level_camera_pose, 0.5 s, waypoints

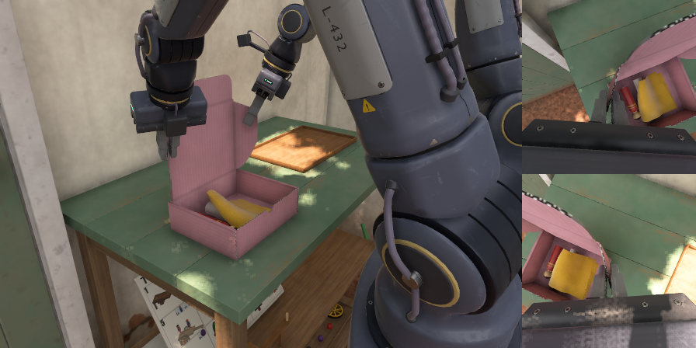R -25 238 827, -45 89 6, 14 0 99, 6. L -165 240 631, -20 89 40, 89 0 45, 7. Base. Camera 427, 0 41 91, 100 0 0
R494560457455589506514500599006 L459560408480589540589500545007 B500500500

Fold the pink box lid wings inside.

R493560454458589518539500592014 L461560409470589534574500567014
